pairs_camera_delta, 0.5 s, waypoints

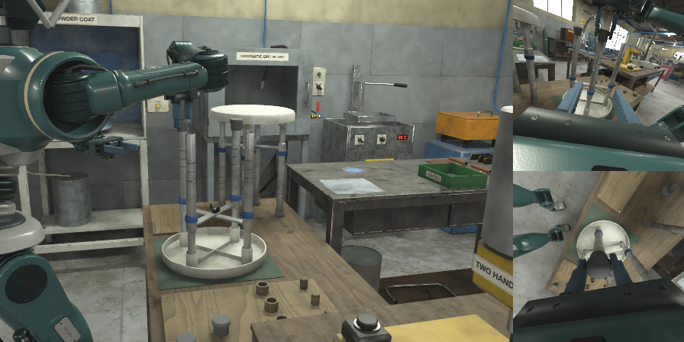R -222 -143 1381, -3 97 25, 49 -20 85, 40. L -427 -73 1513, 87 14 -48, -50 21 -84, 56. Base. Camera 607, 2 -97 -25

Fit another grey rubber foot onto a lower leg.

R: position x=-1 y=+3 z=+0 rotation rx=+0.0 ry=+0.1 rz=-0.1 grip=-10 | L: position x=-1 y=+0 z=+0 rotation rx=+0.0 ry=+0.0 rz=-0.1 | base forward=+0 left=+0 turn_left=+0.0
